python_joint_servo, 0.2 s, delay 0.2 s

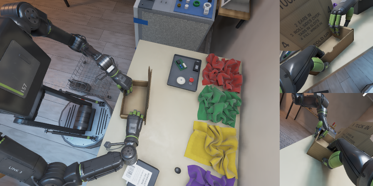R joints 42 27 -48 66 111 -66 -82, 496 -54 833, -2 47 -88, 1 88 47, 16, tips 14 33 123, 20 63 125, 4 64 125, -12 64 122, -28 66 109. L joints 10 24 -30 116 21 -70 26, 430 91 818, 0 -19 -98, -96 28 -5, 0, tips 15 -42 124, 20 -56 125, 5 -52 124, -12 -48 121, -28 -52 109. Torso joints 444. Base. Camera 565 -213 1615, -6 37 -93, 99 12 -1
right.servo_j([0.736, 0.465, -0.840, 1.155, 1.936, -1.144, -1.440])
right.gripper.move(0.016)
right.move_thumb(0.014, 0.033, 0.123)
right.move_index(0.020, 0.063, 0.125)
right.move_middle(0.004, 0.064, 0.125)
right.move_ring(-0.012, 0.064, 0.122)
right.move_little(-0.028, 0.066, 0.109)
left.servo_j([0.181, 0.426, -0.526, 2.021, 0.367, -1.215, 0.450])
left.gripper.move(0.000)
left.move_thumb(0.015, -0.042, 0.124)
left.move_index(0.020, -0.056, 0.125)
left.move_middle(0.005, -0.052, 0.124)
left.move_ring(-0.012, -0.048, 0.121)
left.move_little(-0.028, -0.052, 0.109)
torso.move(0.444)
base.move(0.000, 0.000, 0.000)

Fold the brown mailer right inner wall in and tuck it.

right.servo_j([0.698, 0.446, -0.783, 1.106, 2.010, -1.171, -1.529])
right.gripper.move(0.000)
right.move_thumb(0.019, 0.066, 0.108)
right.move_index(0.020, 0.043, 0.117)
right.move_middle(0.004, 0.056, 0.121)
right.move_ring(-0.012, 0.059, 0.119)
right.move_little(-0.027, 0.062, 0.108)
left.servo_j([0.180, 0.425, -0.531, 2.006, 0.375, -1.208, 0.443])
left.move_thumb(0.011, -0.078, 0.104)
left.move_index(0.019, -0.028, 0.110)
left.move_middle(0.005, -0.050, 0.124)
left.move_ring(-0.012, -0.047, 0.120)
